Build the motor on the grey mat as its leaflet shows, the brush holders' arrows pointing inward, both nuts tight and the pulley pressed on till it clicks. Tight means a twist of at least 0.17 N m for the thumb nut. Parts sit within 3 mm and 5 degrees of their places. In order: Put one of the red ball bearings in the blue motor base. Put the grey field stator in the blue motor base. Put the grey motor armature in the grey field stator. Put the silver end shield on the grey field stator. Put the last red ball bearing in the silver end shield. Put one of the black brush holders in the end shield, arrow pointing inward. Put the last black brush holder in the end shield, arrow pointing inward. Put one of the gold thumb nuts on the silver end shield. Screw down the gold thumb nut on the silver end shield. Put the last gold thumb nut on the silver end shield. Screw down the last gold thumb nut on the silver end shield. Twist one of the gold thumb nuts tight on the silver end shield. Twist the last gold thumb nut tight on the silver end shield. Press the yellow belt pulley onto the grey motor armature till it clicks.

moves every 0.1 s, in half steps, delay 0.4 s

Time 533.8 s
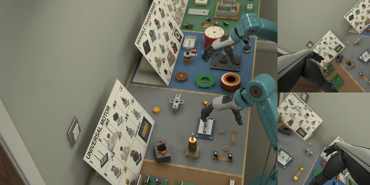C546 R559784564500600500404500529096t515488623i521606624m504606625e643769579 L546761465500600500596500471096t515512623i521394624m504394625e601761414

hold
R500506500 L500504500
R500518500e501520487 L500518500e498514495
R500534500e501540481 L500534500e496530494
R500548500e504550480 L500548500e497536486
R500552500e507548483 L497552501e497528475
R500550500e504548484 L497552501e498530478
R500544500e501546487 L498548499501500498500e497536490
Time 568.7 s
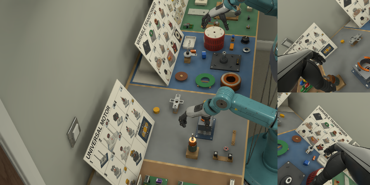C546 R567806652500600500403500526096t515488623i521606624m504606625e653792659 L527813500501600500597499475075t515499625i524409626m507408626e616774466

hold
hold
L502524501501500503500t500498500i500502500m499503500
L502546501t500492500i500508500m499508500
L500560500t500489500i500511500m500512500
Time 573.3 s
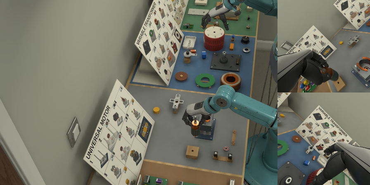C546 R567806652500600500403500526096t515488623i521606624m504606625e653792659 L529809504499600500596501471019t516470624i526438625m506435625e616773465

L532548560503510499500
L515574532501506498500
L504576510
L503560503
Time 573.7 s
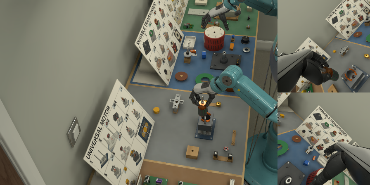C546 R567806652500600500403500526096t515488623i521606624m504606625e653792659 L538799521499600500592500460019t515470624i526438625m506435625e613775468

L502536501
hold
hold
hold
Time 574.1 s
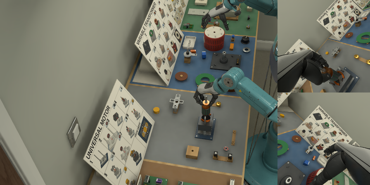C546 R567806652500600500403500526096t515488623i521606624m504606625e653793659 L542813530500600500590500456019t515470624i526438625m506435625e617780473

hold
hold
L500500500499500502500
L500504500498500504500
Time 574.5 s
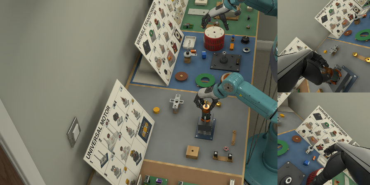C546 R567806652500600500403500526096t515488623i521606624m504606625e653793659 L542818530500600500590500456019t515470624i526438625m506435625e619781473

L503506499
L503506499499500502500
L503508499
L502508501t505468486i495518493
L500508500
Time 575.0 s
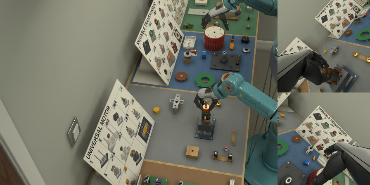C546 R567806652500600500403500526096t515488623i521606624m504606625e653793659 L542818530499600500590501456019t515470624i526438625m506435625e619781473

L499508502
L500510500
L500508500
L500508500
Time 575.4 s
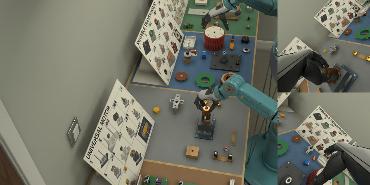C546 R567806652500600500403500526096t515488623i521606624m504606625e653793659 L542821530498600499590501456019t516470624i526438625m506435625e621782474

L502508501
L502510501
L500508500
L500508500
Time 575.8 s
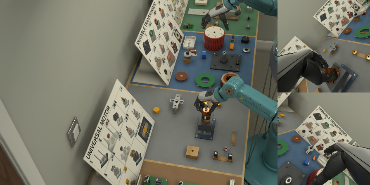C546 R567806652500600500403500526096t515488623i521606624m504606625e653793659 L542823530498600499590501456019t516470624i525438625m506435625e621782474

L500508500
L500510500
L500508500
L502508501
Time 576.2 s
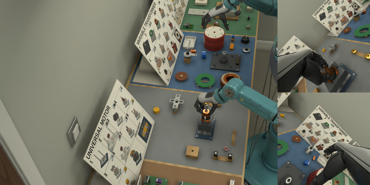C546 R567806652500600500403500526096t515488623i521606624m504606625e653793659 L542825530498600499590501456019t516470624i525438625m506435625e622783475

L502508501
L500510500
L500508500
L500506500501500503500
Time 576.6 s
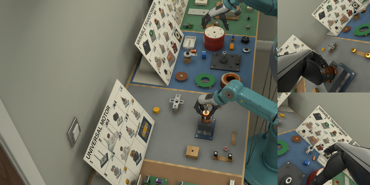C546 R567806652500600500403500526096t515488623i521606624m504606625e653793659 L542828530498600499590501456019t516470624i525438625m506435625e622783475

hold
hold
hold
L500498500
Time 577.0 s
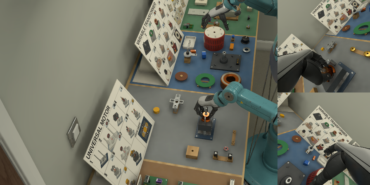C546 R567806652500600500403500526096t515488623i521606624m504606625e653793659 L542830530498600499590501456019t516470624i525438625m506435625e623784476

hold
Li495519492
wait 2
L500498500
hold
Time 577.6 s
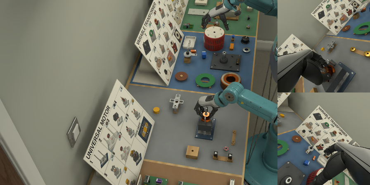C546 R567806652500600500403500526096t515488623i521606624m504606625e653793659 L542830530497600500590502456019t516470624i525438625m506435625e623784476

Lt502468486i499519493
Lt502470488i499518493m500515493
L500500500t501485495i499509497m500508497
Lt500501500i499500500m499500500
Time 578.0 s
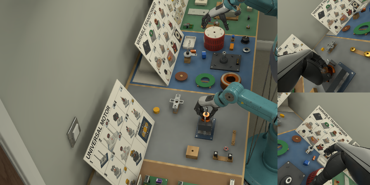C546 R567806652500600500403500526096t515488623i521606624m504606625e653793659 L542830530497600500590502456019t517471624i522437625m506435625e623784476

Li499499500m500499500
Lt500501500i499498500m500498500
Lt500501500i499498500m500498500
Lt500502500i499497500m500497500
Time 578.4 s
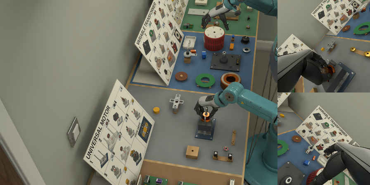C546 R567806652500600500403500526096t515488623i521606624m504606625e653793659 L542830530497600500590503456020t517471624i523437625m506435625e623784476

Lt499509500i500490500m500491500
Lt499513500i501486500m501486500
Lt499513500i501486500m501487500
Li501492500m501493500
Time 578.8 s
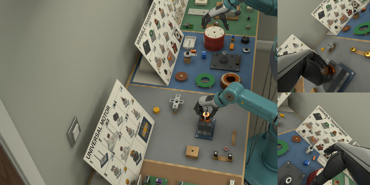C546 R567806652500600500403500526096t515488623i521606624m504606625e653793659 L542830530497600500590503456025t517474624i522434626m505433625e623784476

hold
Li501499500
hold
hold
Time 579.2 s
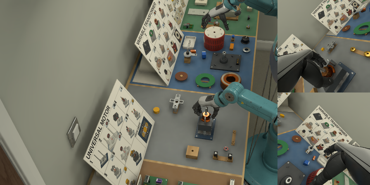C546 R567806652500600500403500526096t515488623i521606624m504606625e653793659 L542830530497600500590503456050t516485624i523421626m506420625e623784476

L500486500
L500464500
L493438508
L481422520499498497500
L463438543499492497500
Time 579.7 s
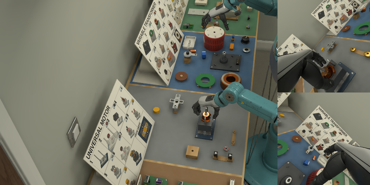C546 R567806652500600500403500526096t515488623i521606624m504606625e653793659 L542830530497600500590503456057t516489624i524417626m507417625e623784476

L445472566501488498500
L433506579501488498500
L433526581501488498500
L434542577501488498500
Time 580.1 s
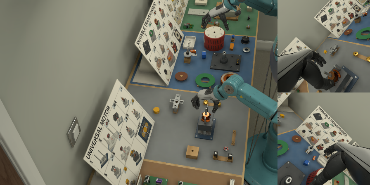C546 R567806652500600500403500526096t515488623i521606624m504606625e653793659 L541819531497600500590502456057t516489624i524417626m507417625e619782475

L437552576500488500500
L441560571500488500500
L446564564500490500500
L458562550502492501500
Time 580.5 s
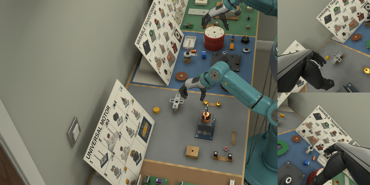C546 R567806652500600500403500526096t515488623i521606624m504606625e653793659 L528818547499600500593500464057t516489624i524417626m507417625e604787492

L476552533
L488536514501498503500e490494513
L497518503499498502500e494496500
hold
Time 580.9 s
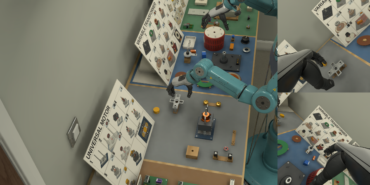C546 R567806652500600500403500526096t515488623i521606624m504606625e653793659 L515830561501600499596499472057t516489624i524417626m507417625e595787511

hold
hold
L500512500t499503500i500497500m500497500
L500524500t499509500i500491500m500491500
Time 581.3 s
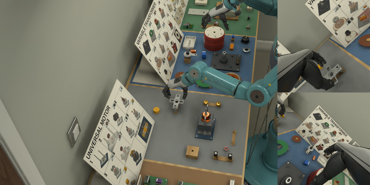C546 R567806652500600500403500526096t515488623i521606624m504606625e653792659 L511837566501600500597499475057t516489624i524417626m507417625e593786516

L502530501502500501500t500514500i500486500m500486500e499500497
L502530501t500513500i500487500m500487500e493496491
L501526498e493496495
L500522500e497498501
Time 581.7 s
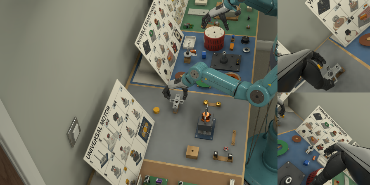C546 R567806652500600500403500526096t515488623i521606624m504606625e653793659 L511839566500600500597500475060t515491624i524415626m507416625e593786516

L500514500
hold
L500500500
hold
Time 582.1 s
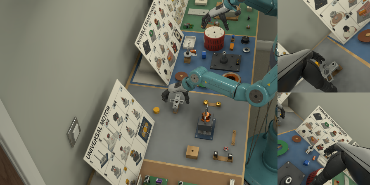C546 R567806652500600500403500526096t515488623i521606624m504606625e653793659 L511845566500600500597500475089t515505624i524401626m507401625e592786515

hold
Lt500495500i500503500m500505500
hold
Lt500496500i500503500m500505500
Lt500496500i500503500m500505500
Lt500496500m500505500
Lt500496500i500502499m500505500
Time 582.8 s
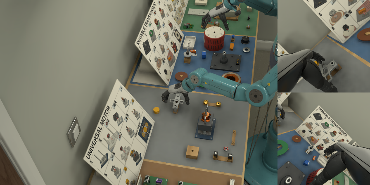C546 R567806652500600500403500526096t515488623i521606624m504606625e653793659 L511846566500600500597500475087t515504625i524402626m507402625e592786515

Lt500496500i500502499m500505500
Lt500496500i500503500m500505500
Lt500496500i500505500m500505500
Lt500496500i500506500m500505500
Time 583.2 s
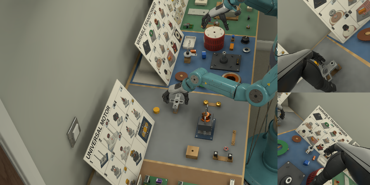C546 R567806652500600500403500526096t515488623i521606624m504606625e653793659 L511846566500600500597500475076t515498625i524406626m507409625e592786515

Lt500496500m500499500
Lt500501500i500505500m500499500
Li500505500
Lt500499500i500501500m500501500
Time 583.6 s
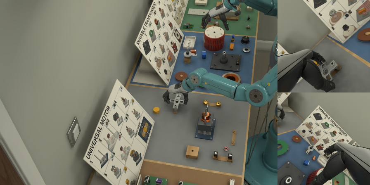C546 R567806652500600500403500526096t515488623i521606624m504606625e653793659 L511846566500600500597500475067t515494625i524410625m507414625e592786515

Lt500491500i500503500m500505499
Lt501483499i499507500m500508499
L500496500t501479498i499510499m500510498
L500488500
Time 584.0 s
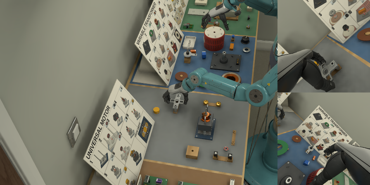C546 R567806652500600500403500526096t515488623i521606624m504606625e653793659 L511846566500600500597500475065t515494625i524415625m507414626e592786515

L500478500t501479498i499512499m499511498
L501474498
L509464489
L521452474
L534442460
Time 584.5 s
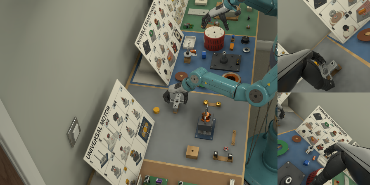C546 R567806652500600500403500526096t515488623i521606624m504606625e653793659 L511845566500600500597500475061t515491624i523415625m507415625e592786515

L544436445
L552436437
L555438434
L556442430
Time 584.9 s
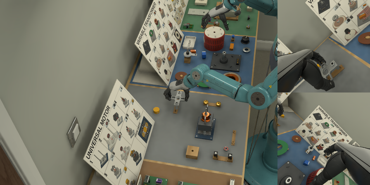C546 R567806652500600500403500526096t515488623i521606624m504606625e653793659 L514837563500600500597500475061t515491625i523416625m506416625e594786510

L559444429
L559450429
L559456429
L551472439
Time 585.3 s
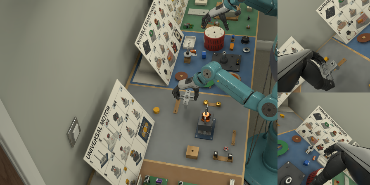C546 R567806652500600500403500526096t515488623i521606624m504606625e653793659 L524824551499600501597501475061t515491625i523416625m506416625e601787495

L538494455
L522506472
hold
L502500496
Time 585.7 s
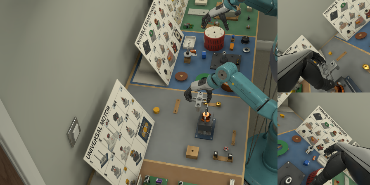C546 R567806652500600500403500526096t515488623i521606624m504606625e653793659 L536813536499600501597501475061t515491625i523416625m506416625e610782479

Lt500479498i500511500m500510499
hold
hold
L500502500
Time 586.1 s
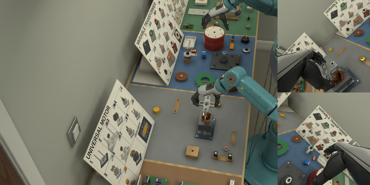C546 R567806652500600500403500526096t515488623i521606624m504606625e653793659 L542813530500600501597500475061t515491625i523416625m506416625e616780472

L500506500501502498500
L500508500502502496500
L498508499
L498510499
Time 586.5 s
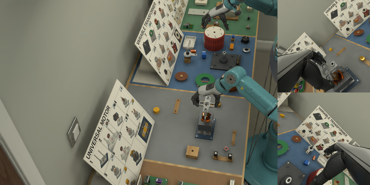C546 R567806652500600500403500526096t515488623i521606624m504606625e653793659 L542813530500600500597500475061t514491625i524416626m506416625e616779472

L500512500
L502510501
L502510501
L502512501
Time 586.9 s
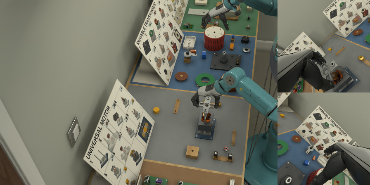C546 R567806652500600500403500526096t515488623i521606624m504606625e653793659 L542814529502600501597499474061t514491625i524416626m506416625e616779472

L502514501
L500512500
L502510501
L502510501
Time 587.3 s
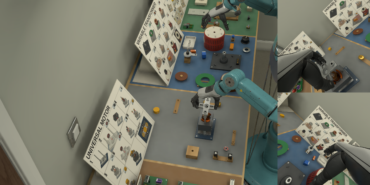C546 R567806652500600500403500526096t515488623i521606624m504606625e653793659 L542816529501600501597499474061t514491625i524416626m506415625e617780472

L500510500
L500512500
L502510501
L502510501
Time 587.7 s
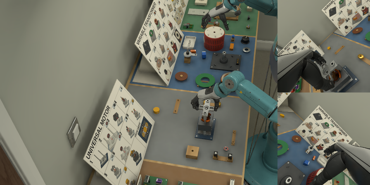C546 R567806652500600500403500526096t515488623i521606624m504606625e653793659 L542819530502600501597499474061t514491625i524416626m506415625e617780473

L500510500t502479498
L501512498
L501510498
L500510500
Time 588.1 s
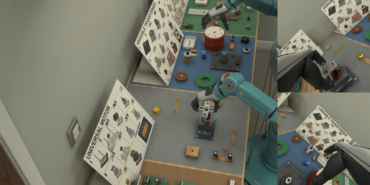C546 R567806652500600500403500526096t515488623i521606624m504606625e653793659 L542821530501600501597499474061t514491625i524416626m506415625e618781473

L502510501
L502510501
L500510500
L500510500
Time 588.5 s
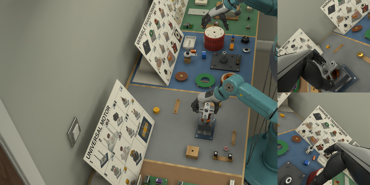C546 R567806652500600500403500526096t515488623i521606624m504606625e653793659 L542824529502600501597499474061t515491625i524416626m506416625e619781474

L500510500
L500508500
hold
hold
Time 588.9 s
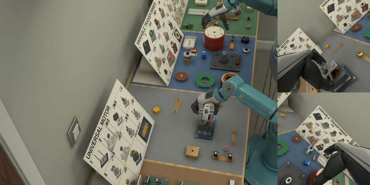C546 R567806652500600500403500526096t515488623i521606624m504606625e653793659 L542826530502600501597499474061t515491625i524416626m506416625e619782474

Lt501489500i499506500m500505500
Lt500501500i500501500m500501500
Li500499500m500499500
Lt500501500i500498500m500498500
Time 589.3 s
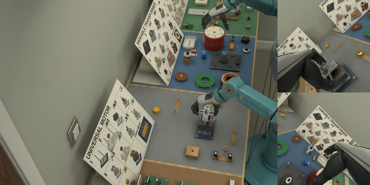C546 R567806652500600500403500526096t515488623i521606624m504606625e653793659 L542827530501600501597499474062t515492625i524415626m506415626e620782475

L502502501t500501500i500498500m500498500
Lt500502500i500497500m500497500
Lt500508500i500492500m500492500
Lt500507500
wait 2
L501488498
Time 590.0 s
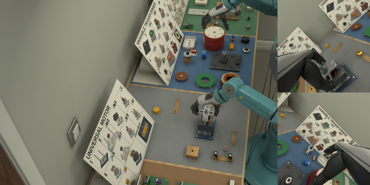C546 R567806652500600500403500526096t515488623i521606624m504606625e653793659 L542828530502600501597499474068t515495625i524412626m506412626e620782475

L501466498
L509448484
L521440463
L536456443
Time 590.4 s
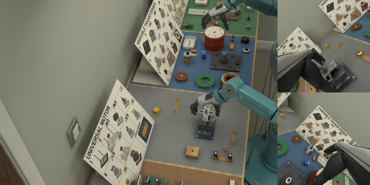C546 R567806652500600500403500526096t515488623i521606624m504606625e653793659 L542827530502600501597499474081t515501625i524406626m506405626e620782475

L545488426497500501500
L549520421
L548544424
L542560433500498500500
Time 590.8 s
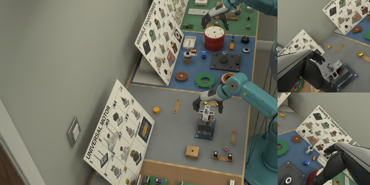C546 R567806652500600500403500526096t515488623i521606624m504606625e653793659 L545817525501600501597499474081t515501625i524405626m506405626e620778469

L537574442499498502500e555482492
L527582455
L519586469
L512578481
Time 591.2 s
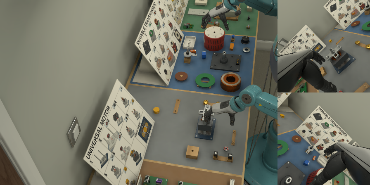C546 R567806652500600500403500526096t515488623i521606624m504606625e653793659 L555822509501600500597499474081t515501625i524405626m506405626e634768458

L506562491
L501538498
L500516500
hold
